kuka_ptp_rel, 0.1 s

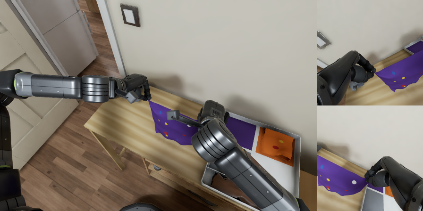R joints 77 35 -57 117 45 -91 71, 506 -85 1107, 21 20 -96, 98 -2 21, 0, tips 14 40 125, 23 49 125, 7 51 126, -10 43 56, -22 42 51. L joints -65 131 77 118 61 -61 82, 509 130 1107, 20 -21 -96, -98 1 -21, 0, tips 12 -40 125, 24 -48 125, 6 -48 125, -10 -43 56, -22 -42 51. Torso joints 311. Base. Camera 182 -123 1613, 50 31 -81, 47 -88 -5

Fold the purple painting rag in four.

L: PTP_REL {A1 0.04, A2 0.00, A3 -0.05, A4 -0.01, A5 0.01, A6 0.03, A7 0.01}
